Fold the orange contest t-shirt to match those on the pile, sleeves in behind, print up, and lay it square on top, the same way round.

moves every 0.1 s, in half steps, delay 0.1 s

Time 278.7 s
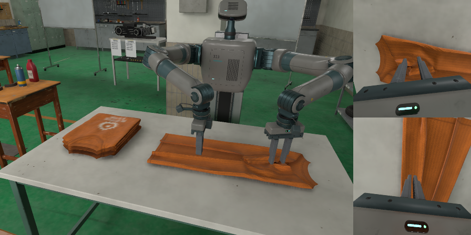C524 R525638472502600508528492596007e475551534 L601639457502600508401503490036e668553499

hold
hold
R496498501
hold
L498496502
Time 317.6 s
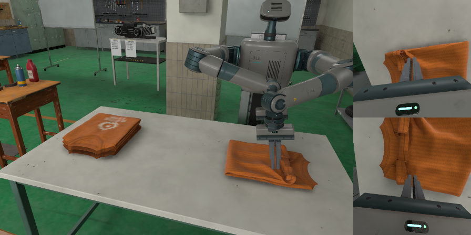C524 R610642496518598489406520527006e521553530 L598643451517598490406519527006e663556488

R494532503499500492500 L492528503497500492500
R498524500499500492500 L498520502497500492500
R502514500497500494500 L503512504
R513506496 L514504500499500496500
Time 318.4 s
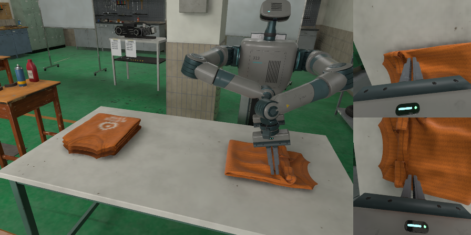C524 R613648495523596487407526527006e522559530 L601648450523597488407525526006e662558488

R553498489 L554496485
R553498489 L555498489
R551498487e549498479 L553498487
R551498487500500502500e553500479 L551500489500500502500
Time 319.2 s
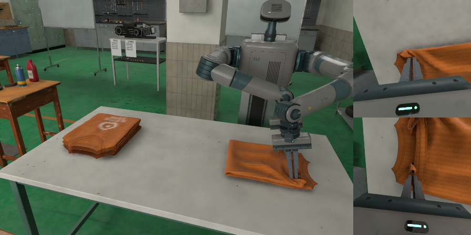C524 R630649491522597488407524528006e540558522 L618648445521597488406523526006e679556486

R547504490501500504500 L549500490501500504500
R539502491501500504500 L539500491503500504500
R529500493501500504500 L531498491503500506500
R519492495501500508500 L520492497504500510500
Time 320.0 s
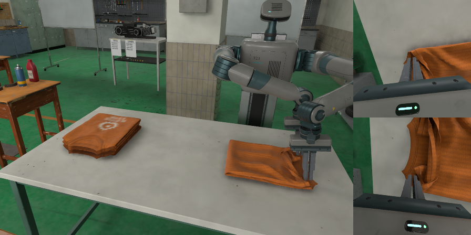C524 R640647488512599491405514528006e556555519 L628646443511599492405513527006e694555486

R496444503505500517500 L497450505505500517500
R496458503504500511500 L496462503
L496478503501500506500
hold
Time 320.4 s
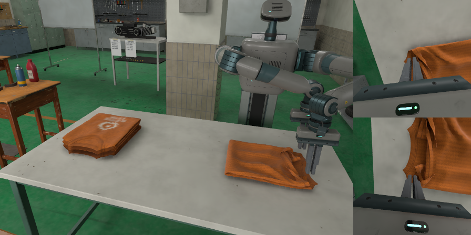C524 R640639488503600493404505528006e561550519 L628639443502600494404503527006e699554486

hold
hold
hold
hold
R474498502496500501500 L479496520504498499500e473498496
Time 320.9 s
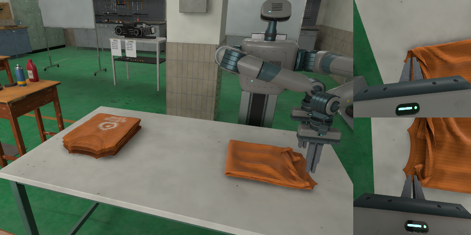C524 R640638488502600494404504528006e561550519 L628639443501600494404503527006e700554486

R450498502492500501500 L459496535508498497500
R430498504490500502500 L443496546509500494500
R428498504490500500500 L441496549511500494500
R434500505492502501500 L447498548511500494500
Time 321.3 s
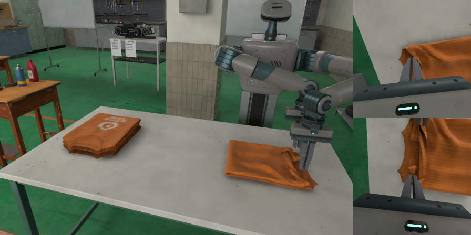C524 R631638488502599489404505528006e553548520 L620639449504600499404504527006e692553486

R440500502492502501500 L453500545511498496500
R444500503492502501500 L458502540511498494500
R446500503490500502500 L457502536511500494500
R452502504490500500500 L461502533511500494500
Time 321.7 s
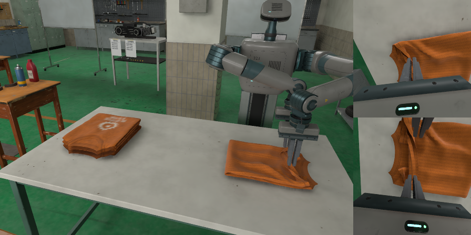C524 R621639488501599484404506528006e544546523 L613639455507600506404505527006e684554486

R460504505490500500500 L464502528511500496500e450510502
R468504505492500499500 L471504523511500496500
R474506504492500501500 L476506516510500496500
R478512504 L482512511
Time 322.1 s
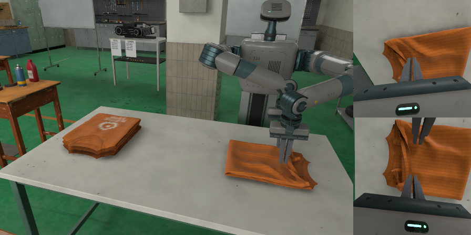C524 R615640488501598479404508528006e538546524 L607640459509599512404506527006e676556486

R483520505496500501500 L485520507502500498500
R487528506 L489530504500500498500
R489534506500500498500 L490538504
R490538504 L490542504500500498500
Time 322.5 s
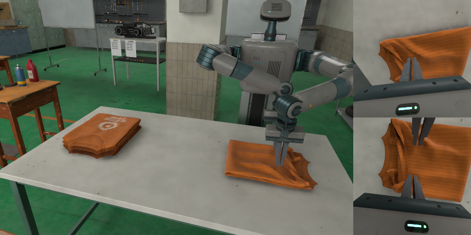C524 R613644489501597477404508528006e536548525 L605644460510599513404507527006e673559486

R492538503500500498500 L492538503
R498528502 L496528503500500498500
R504518501 L505518503
R518508499 L516510499
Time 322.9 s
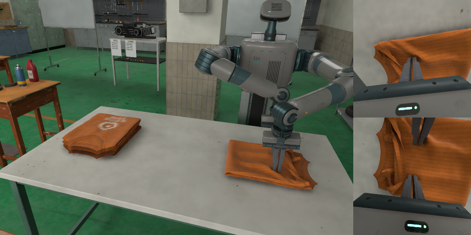C524 R612649489502597477404509528006e535552524 L604650460512598513404508527006e671563486

R530506497 L530506495
R539502491 L539504489e526500496
R541502489 L543502489
R539500489 L541500489
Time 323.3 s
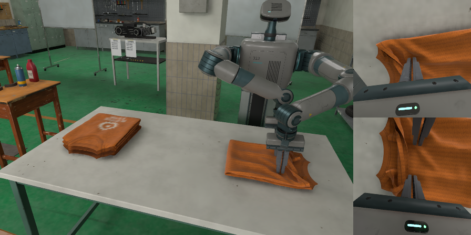C524 R617650487502597478404509528006e540554523 L609651458511598513404508527006e675562486

R537500492 L539500491
R535500490 L537500492
R537500490 L537500494
R539500491 L539500491
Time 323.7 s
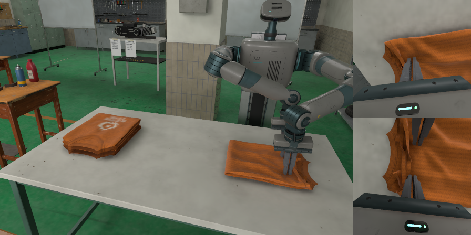C524 R623651485502597478404508528006e546555521 L616652456511598513404508527006e681562485

R542500495 L539500489
R546500498e545506490 L542500485
R549498500e543502493 L542498483
R551498501 L543498480e522500500
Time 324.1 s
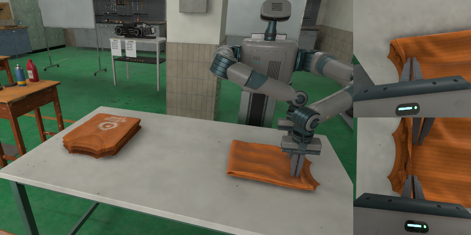C524 R630651485502597477404508528006e551555520 L622652454511598513404507527006e685563485

R547498504 L539498481e520502501
R539498503 L532496484e512498500
R529498503 L524496488498500500500
R516492501504500501500 L515490493497500505500
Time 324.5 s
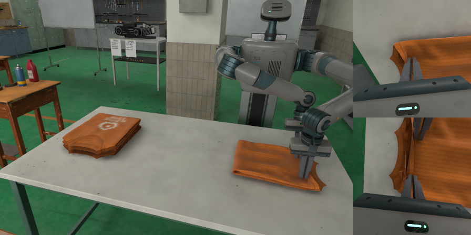C524 R638651485502597477404508528006e560555518 L629652451511598513404507527006e690562485

R511482502507500503500 L508480497495500507500
R507466503511500504500 L504464501495500509500
R504454501511500506500 L503452504496500511500
R502442502511500506500 L501440506496500511500
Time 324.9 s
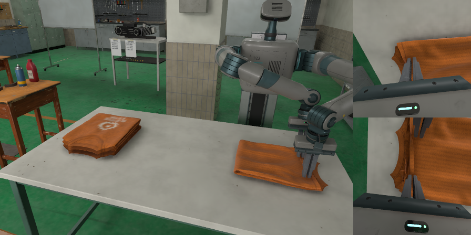C524 R640647485500598483404505528006e563553518 L630648450507599511404504527006e696559486

R498440502511500506500 L499436506496500511500
R498454502 L499452506
hold
hold
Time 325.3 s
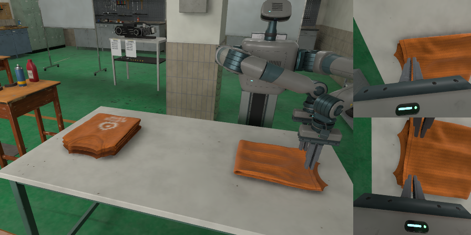C524 R640639485497599487404501528006e565550519 L630639451502600509404499527006e701555486

hold
hold
hold
R505498503502500502504 L502500500500500502504
R507502505503500504511 L503502495499500504510
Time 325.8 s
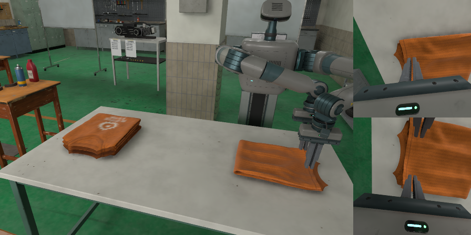C524 R640639484497599488404501529006e565549519 L630639450502600509404499527006e701555486

R513504506505500503500 L506504489499500506500
R515506508507500505508 L508504486497500507507
R520508509507500505500 L509506484497500509500
R520508511509500505508 L509506482495500509508e514508502
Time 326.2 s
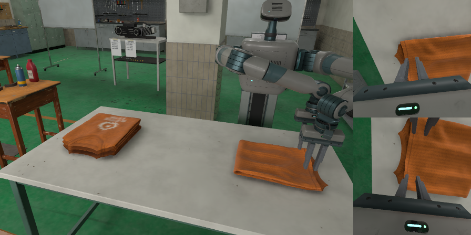C524 R642640485495599491404497528025e570551518 L631640448498600508404496527023e704557487

R522508510509500507500 L509508482495500509500e514510502
R522508510509500507508 L509508480495500509507e517510503
R522508508509502507500 L509508480497498509500e513514502
R520508509509500505506 L509508480498498511506
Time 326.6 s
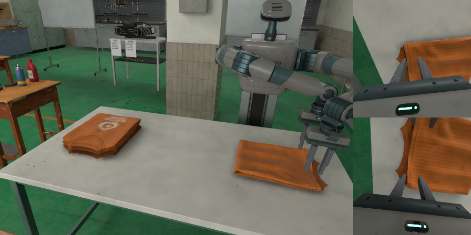C524 R646642486491600496404492528041e577553518 L633642445493600506404492527038e707558487

R520508509509500505500 L509508482497500509500
R520504509507500505505 L508506485497500509504
R518504509507500505500 L506504489497500507500
R514502508 L505502491497500507500
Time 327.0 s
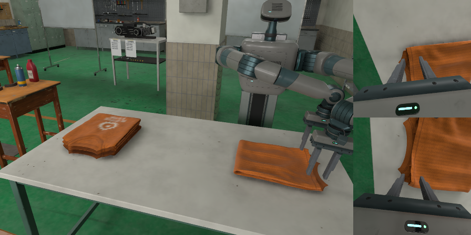C524 R649643487488599501405488528052e583556519 L635644442488599505405487527048e710560488

L503500495
hold
R500498502500500500500
L498498502
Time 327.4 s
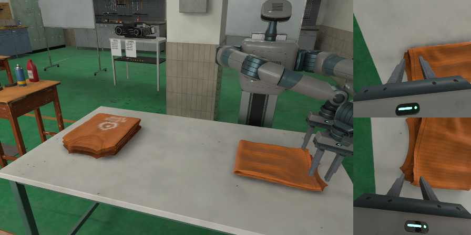C524 R651644488487599503405487528052e584556519 L635644440486599504405485527048e711561488

hold
hold
R496502503 L498502502
R494506503 L496506503
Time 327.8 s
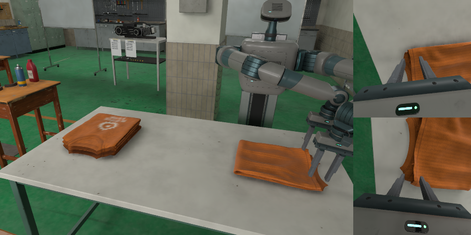C524 R651644488487599503405486528052e585557519 L635644440486599504405485527048e711561488

R494512503 L496512503
R494516503500502498507 L496516501500500498505
R496520503 L498520500
R494524503 L498524500
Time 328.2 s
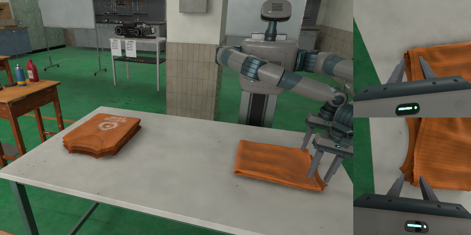C524 R650646488487599503405487528059e584558518 L635647440486599504405485527053e710562488

R496524503500500498500 L498526502
R496526503 L498526502
R498524502 L498522502
R498524502 L496520503
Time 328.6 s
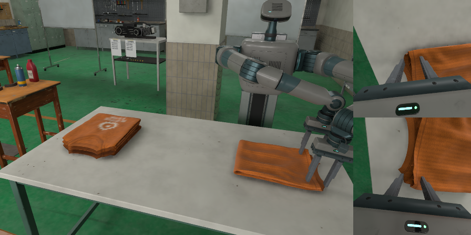C524 R650650488488599503405488529059e583561518 L635651440487599504405486527053e709565488

R498522502 L499518504
R501518504 L499516504
hold
hold
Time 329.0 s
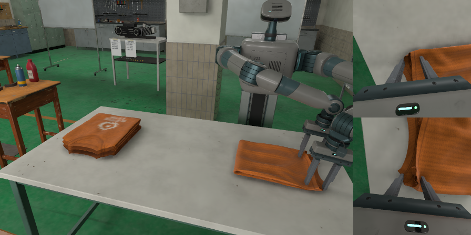C524 R650653488488599503405488529059e584563518 L635654440486599504405486527053e709566488

hold
hold
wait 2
R497506505500500502500 L499506504
R495506505500500502495 L495506505500500502496
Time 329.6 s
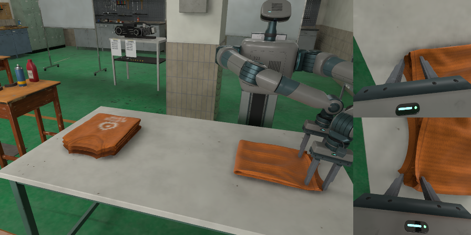C524 R650654488488599503405488529059e584563518 L635654440487599504405486527053e709567488

R493506505503500504500
R491506506503500504494 L493504505501500504493
R489506506503500506500 L493504505
R489506506503500506496 L492504503501500504496
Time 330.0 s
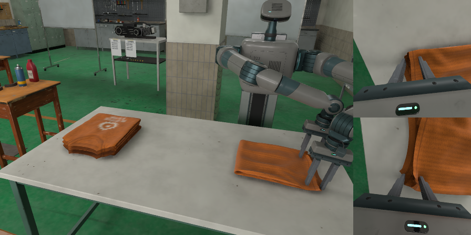C524 R649654488487599503405487529049e584563518 L634654440485599504405485527044e709567488

R489506506503500506500 L491504506501500504500
R489506506503500506495 L493504505501500506496
R489506506503500506500 L493504505503500506500
R489506506503500506495 L493504505503500506496
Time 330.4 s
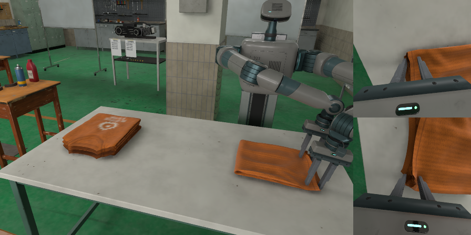C524 R648653488485599504405484528041e585563518 L633654441483598504405482527037e710568488

R489506506503500508500 L493504505503500506500e496506499
R489506506501500508495 L493504505501500506495
R489506506502500510500 L493504505501500508500
R489506506504500510494 L493504505501500508496
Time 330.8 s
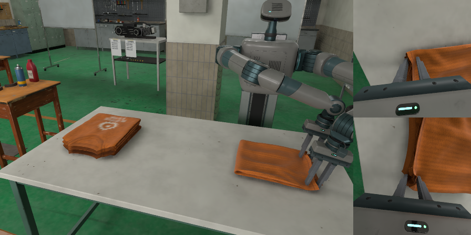C524 R647653489481598505406480528032e586562519 L632654441479598505406479527028e711568488

R489506506503500508500 L493504505
R489506504503500506495 L492504503503500504495
R487506504 L490504504
R489506504501500504494 L492504503500500502495
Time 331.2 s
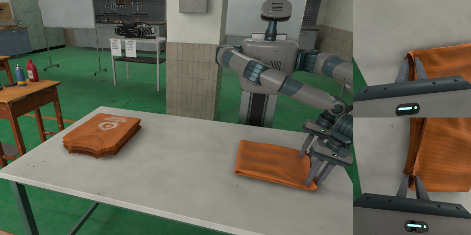C524 R646653489477597506407477528022e588562519 L631654441476597507407475526021e711569488

R489504506 L493504505500500500500
R491504506500500502494 L495504505500500500495
R491504506
R493504505502500500493 L496506503500500498493
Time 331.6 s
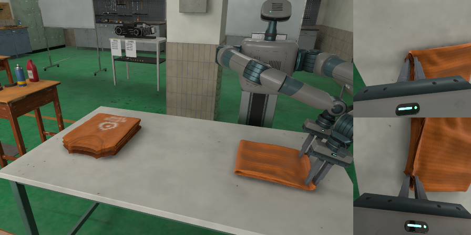C524 R645653489476597506407475528015e588562519 L630654442476597507407475526014e711569488

R495504505502502498493 L496506503500500498493
R497506505502500498494 L499508504500500498495
R499506504500500500494 L501508504500500500495
R499508504500500500495
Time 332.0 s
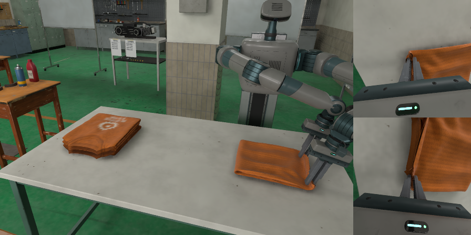C524 R644653489477597506407476528010e587562519 L629653442476597506407475526008e711568488

R499508504500500500495
R499508504502500498495
hold
hold
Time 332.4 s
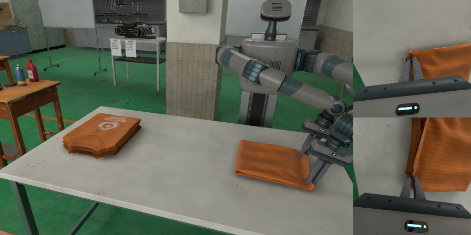C524 R644653489476597506407476528009e587562519 L629653442475597506407474526008e711569488

R499500504 L501502504501500496500
R499492506499500496500 L501494504501500494500
R497482507499500494500 L499484504499500492500
R493472507499500492500 L496474503499500492500
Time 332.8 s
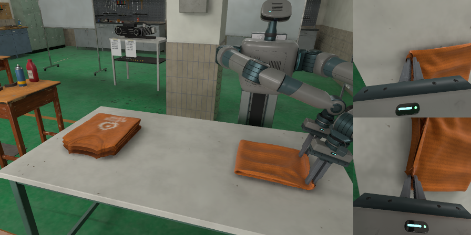C524 R644652489478597505407477528009e585561519 L629652442477597506407476526007e710568488

R489464506499500492500 L493466505496500490500
R487458506499500492500 L489458506498500490500
R485454507497500492500 L485452507496500490500
R483448509497500492500 L485448507494498491500
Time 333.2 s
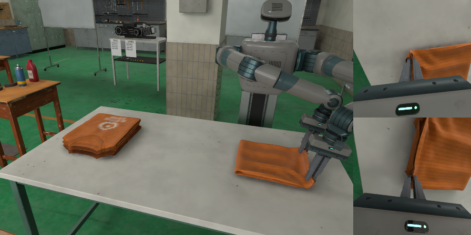C524 R643646490482598504406482528008e579556518 L628646442482598505406481527007e708563487

R481446509494500491500 L481448507494498491500e473458496
R477444510494500491500 L475446508492500491500e467456496
R471444511494500491500 L467444512492500491500e463458496
R467446512494500491500 L466446512492500491500
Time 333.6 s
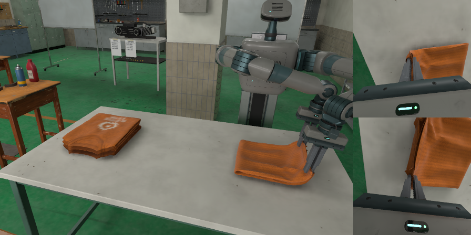C524 R639637491488599500405488529008e570550518 L624638443487599501405487527007e704556487

R466450512495500493500 L466446512492500491500
R468454514495500493500 L466452512494500491500
R470460513495498495500 L469456511495498493500
R476466512495500495500e461474509 L471466511
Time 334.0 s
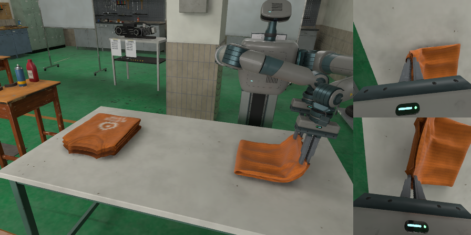C524 R634629493492600497404493529008e561544520 L619630445492600498404493527007e698550487

R483476507 L483476509497500496500
R491486506500500498500
hold
hold
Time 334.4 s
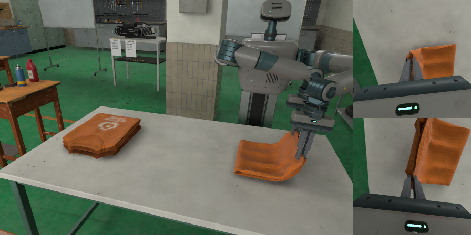C524 R632626493493600496404495529008e558541521 L617627445493600497404494527007e696548487

hold
L498498502
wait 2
R495488505 L495488505
R491478506 L491478506
R485468509 L487466508
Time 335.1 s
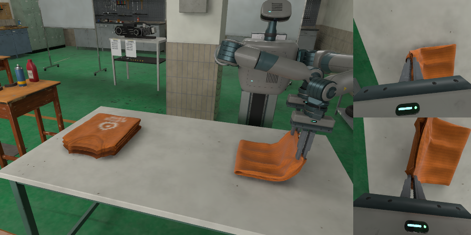C524 R631626494493600496404495529008e557540521 L616626445493600497404494527007e696548487

R481462509498500498500 L485460509498498498500
R479458510 L483456507
R479452508 L481452507
R482450511500500498500 L481450509500500498500
